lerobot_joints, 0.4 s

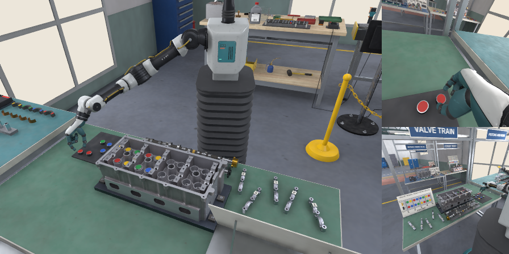R joints 14 57 50 64 -38 21, 421 -722 43, 29 23 -93, 63 -78 0, 19, tips 15 23 125, 15 70 126, 6 43 74, -10 40 66, -21 39 60. Torso joints 365. Base. Camera 1368 -18 853, -82 -11 -57, -12 99 -3
{"j1.pos": 14.3, "j2.pos": 56.8, "j3.pos": 50.4, "j4.pos": 64.2, "j5.pos": -38.2, "j6.pos": 21.3, "grip.pos": 20, "thumb_x.pos": 14.8, "thumb_y.pos": 22.8, "thumb_z.pos": 124.5, "index_x.pos": 15.2, "index_y.pos": 70.4, "index_z.pos": 125.6, "middle_x.pos": 6.0, "middle_y.pos": 43.4, "middle_z.pos": 73.7, "ring_x.pos": -10.1, "ring_y.pos": 40.2, "ring_z.pos": 66.2, "little_x.pos": -21.2, "little_y.pos": 39.2, "little_z.pos": 59.8, "t1.pos": 365.3, "forward.pos": 0.0, "left.pos": 0.0, "turn_left.pos": 0.0}

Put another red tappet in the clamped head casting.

{"j1.pos": 19.6, "j2.pos": 54.2, "j3.pos": 43.7, "j4.pos": 64.5, "j5.pos": -38.0, "j6.pos": 14.8, "grip.pos": 24, "thumb_x.pos": 14.8, "thumb_y.pos": 19.8, "thumb_z.pos": 124.5, "index_x.pos": 15.2, "index_y.pos": 73.4, "index_z.pos": 125.6, "middle_x.pos": 6.0, "middle_y.pos": 43.6, "middle_z.pos": 73.7, "ring_x.pos": -10.2, "ring_y.pos": 40.4, "ring_z.pos": 65.5, "little_x.pos": -20.7, "little_y.pos": 38.9, "little_z.pos": 59.4, "t1.pos": 365.3, "forward.pos": 0.0, "left.pos": 0.0, "turn_left.pos": 0.0}
